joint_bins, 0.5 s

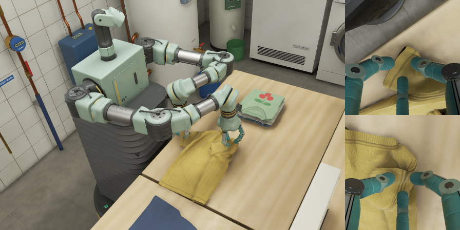R joints 92 -1 -91 66 122 -105 131, 558 75 858, 6 3 -100, 86 -51 4, 26, tips 0 -21 147, 18 11 147, -18 11 147. L joints 84 21 -87 129 -133 116 155, 338 45 829, 0 0 -100, 8 100 0, 28, tips 0 22 147, 19 -11 147, -19 -11 147. Torso joints 259. Base. Camera 1004 -841 1900, -47 59 -65, 82 56 -9

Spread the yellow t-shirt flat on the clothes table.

122 128 127 128 121 133 126 47 128 128 128 128 128 128 128 128 128 126 129 126 127 126 126 128 50 128 128 128 128 128 128 128 128 128 128 128 128 128
